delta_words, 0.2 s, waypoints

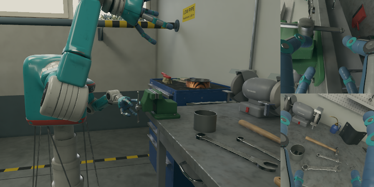R 66 -102 672, 92 24 31, 20 39 -90, 126, tips 0 -73 123, 72 0 123, 0 72 123, -72 0 123. L -32 298 1089, 62 21 -76, -71 57 -41, 64, tips 0 39 123, 38 0 123, 0 -38 123, -38 0 123. Camera 1211, 0 19 98, 100 0 0

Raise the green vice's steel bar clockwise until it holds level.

R up 1 L left 12 down 25 near 11 tipaway 3 cw 1 tipright 4 open 2t500501500i502500500m500498500r498500500
